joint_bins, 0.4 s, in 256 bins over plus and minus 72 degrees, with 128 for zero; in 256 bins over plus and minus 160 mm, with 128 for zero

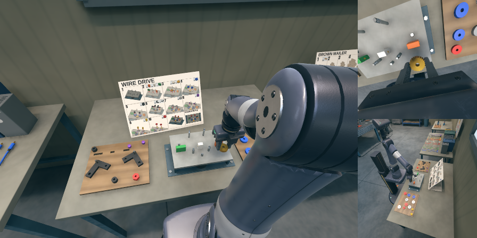R joints 20 12 112 0 56 -21, 349 -108 133, 0 -1 -100, 1 -100 1, 38. Torso joints 500. Base. Head -10 46. Camera 20 140 677, 69 -12 -72, -17 -99 0

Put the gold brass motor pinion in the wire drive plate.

104 125 132 128 126 154 0 128 128 128 128 128 128
